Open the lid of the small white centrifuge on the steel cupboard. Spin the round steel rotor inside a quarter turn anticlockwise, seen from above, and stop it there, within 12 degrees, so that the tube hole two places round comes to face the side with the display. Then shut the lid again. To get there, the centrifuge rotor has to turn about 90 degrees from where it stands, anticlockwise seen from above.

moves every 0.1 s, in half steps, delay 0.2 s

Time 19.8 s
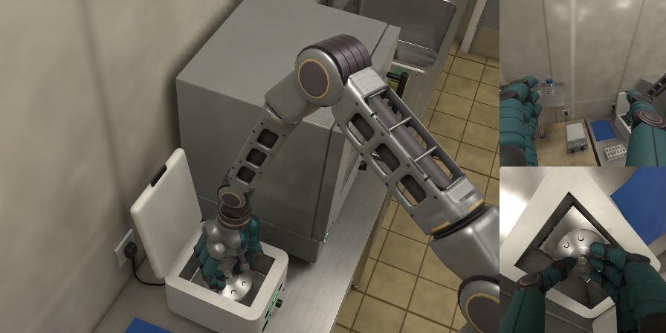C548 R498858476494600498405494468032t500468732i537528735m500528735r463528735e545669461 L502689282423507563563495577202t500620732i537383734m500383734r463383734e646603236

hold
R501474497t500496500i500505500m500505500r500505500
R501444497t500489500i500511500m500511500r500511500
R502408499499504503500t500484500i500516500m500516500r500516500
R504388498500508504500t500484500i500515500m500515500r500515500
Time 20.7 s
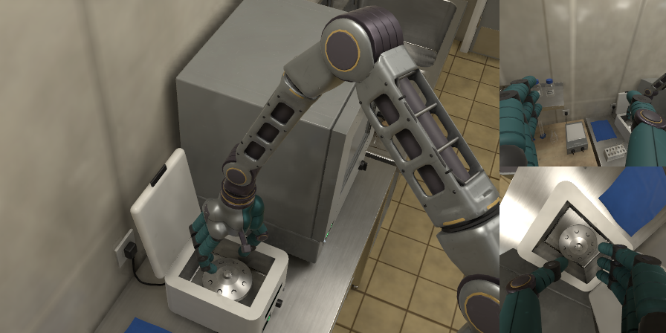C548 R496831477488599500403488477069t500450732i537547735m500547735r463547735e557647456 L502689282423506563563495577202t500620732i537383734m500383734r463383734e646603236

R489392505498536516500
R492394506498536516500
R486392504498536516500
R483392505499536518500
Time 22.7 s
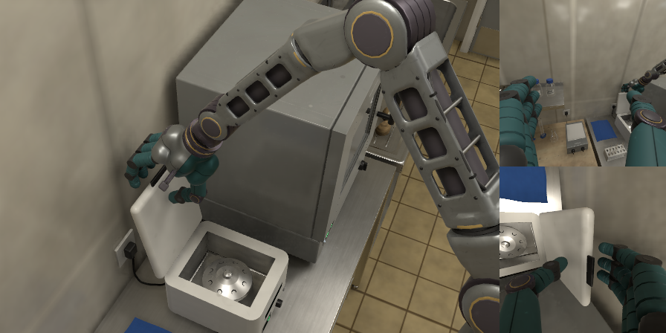C548 R455793496454586521422450536070t500449732i537548735m500548735r463548735e558632442 L502689282423507563563495578202t500620732i537383734m500383734r463383734e647603236

hold
hold
R521492488
R541490479501500502500
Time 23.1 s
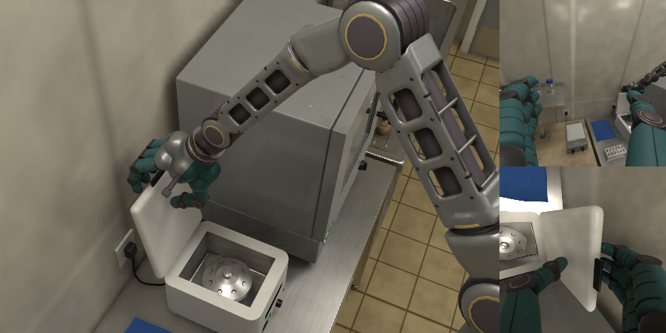C548 R455795496454586522422449536070t500449732i537548735m500548735r463548735e558633443 L501689282423507563563495577202t500620732i537383734m500383734r463383734e646603236

R566488471502500504500
R578488463502500505500
R591492458502500505500
R595498453501498506500
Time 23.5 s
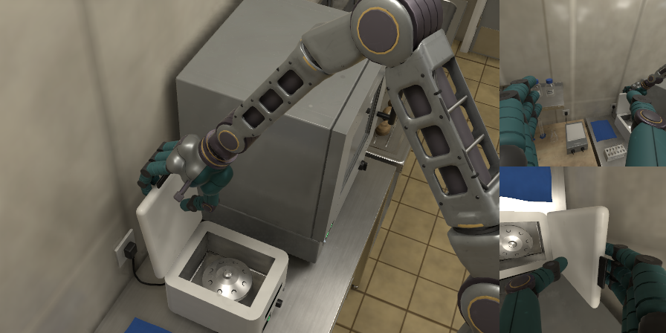C548 R466793491452585523423447536070t500449732i537548735m500548735r463548735e564627441 L501689282423507563563495577202t500620732i537383734m500383734r463383734e646603236

R597508452500498504500
R596518455500500504500
R593530454
R592538455501498502500
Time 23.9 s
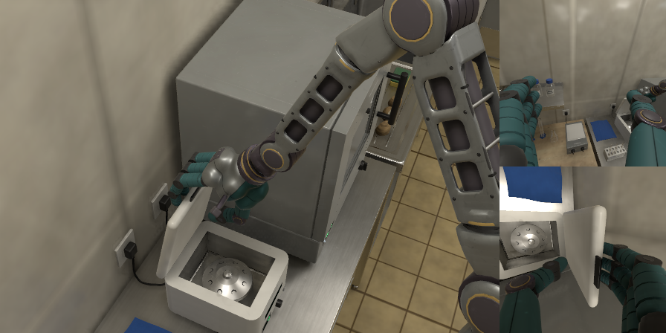C548 R485794482448582525426442534070t500449732i537548735m500548735r463548735e573622440 L502689282423506563563495577202t500620732i537383734m500383734r463383734e646603236

R588548457502498504500
R584556458
R582564463499500503500
R574570465500500504500
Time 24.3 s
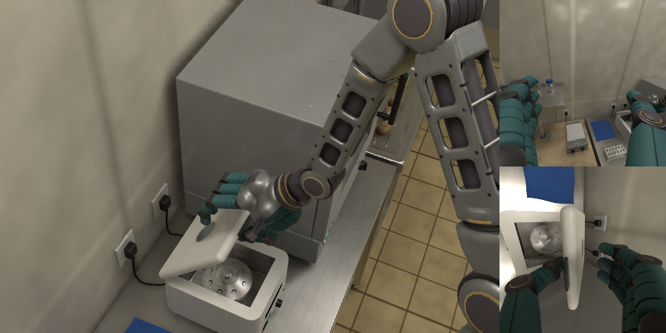C548 R501802474445579526428439533071t500448732i537548735m500548735r463548735e575624443 L501689282423507563563494577202t500620732i537383734m500383734r463383734e646603236

R569578467502500504500
R561582471
R554580474500500500500t500502499
R549574476
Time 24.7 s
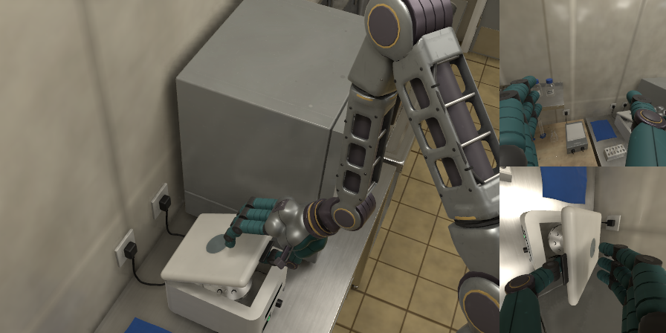C548 R515817468442577527430437532071t500448732i537548735m500548735r463548735e570637455 L502689282423507563563495577202t500620732i537383734m500383734r463383734e646603236

R541566479500500500500
R534556483
R526546489
R518540492
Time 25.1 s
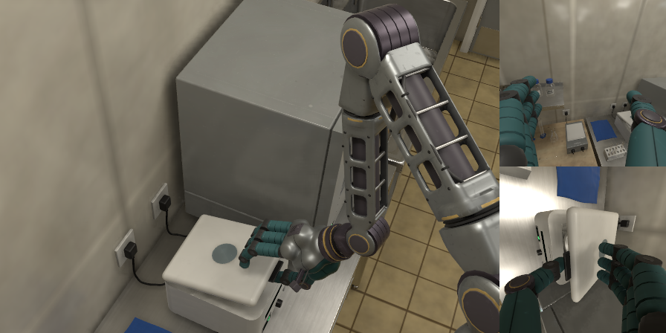C548 R524833464442577527430436532071t500449732i537548735m500548735r463548735e564657467 L501689282423507563563495577202t500620732i537383734m500383734r463383734e646603236

R511532495
R507526497500500500500
R505518498
R504514498
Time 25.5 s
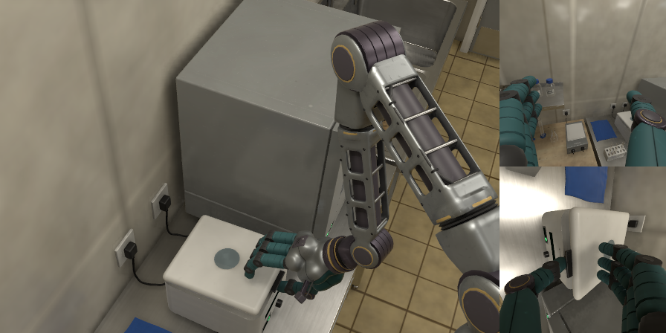C548 R526841463442577527430436532070t500449732i537548735m500548735r463548735e562669472 L501689282423507563563495577202t500620732i537383734m500383734r463383734e646603236

R504508498
R502506499t500501500
R502504499
R502504499
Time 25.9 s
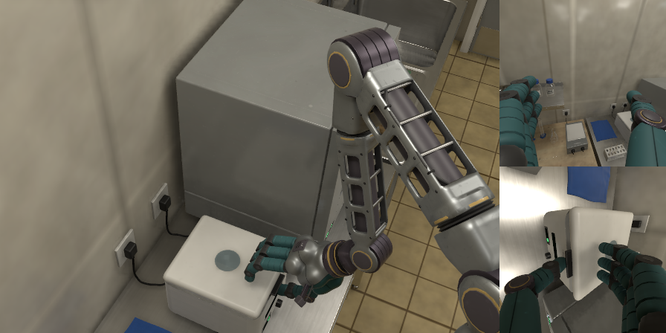C548 R526845463441576527431436532071t500449732i537548735m500548735r463548735e560674474 L501689282423507563563495577202t500620732i537383734m500383734r463383734e646603236

R504504498t500502500
R504504498
R502504499
R502502499t500499500
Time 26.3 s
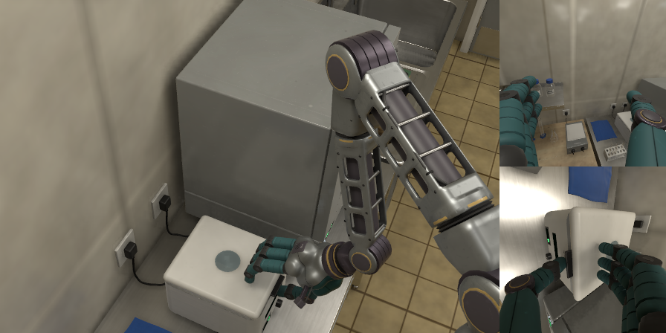C548 R526847462442577527430436532070t500449732i537548735m500548735r463548735e560675474 L501689282423507563563495577202t500620732i537383734m500383734r463383734e646603236

Rt500499500
R504498498
hold
hold
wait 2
